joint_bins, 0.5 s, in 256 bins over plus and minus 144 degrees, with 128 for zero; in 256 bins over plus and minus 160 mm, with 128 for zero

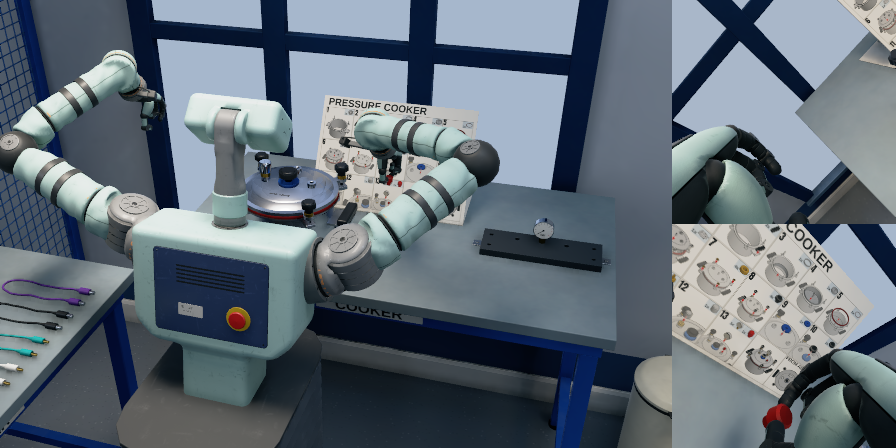R joints 121 72 -92 114 105 -95 116, 543 -197 1040, 0 0 -100, 95 -31 0, 6, tips 15 25 90, 16 51 92, 5 37 53. L joints 103 107 -61 110 126 -94 60, 475 378 1142, 0 0 -100, -100 0 0, 25, tips 13 -14 91, 13 -65 92, 6 -37 63. Torso joints 182. Base. Camera -1067 -563 1924, 82 25 -52, 29 -96 -1

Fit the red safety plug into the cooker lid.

134 113 128 126 133 125 138 0 128 128 128 128 128 128 128 128 128 128 128 128 128 128 128 128 79 128 128 128 128 128 128 128 128 128 128 128 128 128
